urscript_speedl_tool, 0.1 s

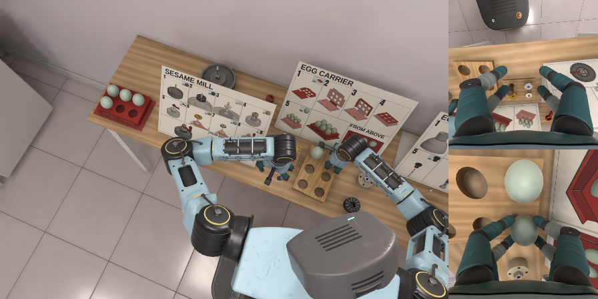R 425 1191 369, 6 99 12, 45 -14 88, 26, tips 19 -20 130, 19 22 131, -19 22 131, -19 -21 131. L 172 1089 304, 0 100 0, -89 -1 46, 49, tips 19 32 131, 19 -33 131, -19 -33 131, -19 33 131. Base. Camera 1235, 0 95 33, 100 0 0

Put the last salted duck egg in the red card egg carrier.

speedl(in_tool([-0.004, -0.003, -0.031, 0.00, 0.00, 0.00]), a=5) # right
rq_move(229) # right
set_thumb([-0.008, -0.010, 0.008]) # right
set_index([0.000, 0.000, 0.000]) # right
set_middle([0.000, 0.000, 0.000]) # right
set_ring([0.000, 0.000, 0.000]) # right
speedl(in_tool([0.000, 0.000, 0.000, 0.00, 0.00, 0.00]), a=5) # left
rq_move(132) # left
set_thumb([0.000, 0.000, 0.000]) # left
set_index([0.000, 0.000, 0.000]) # left
set_middle([0.000, 0.000, 0.000]) # left
set_ring([0.000, 0.000, 0.000]) # left
set_base([0.000, 0.000, 0.00])
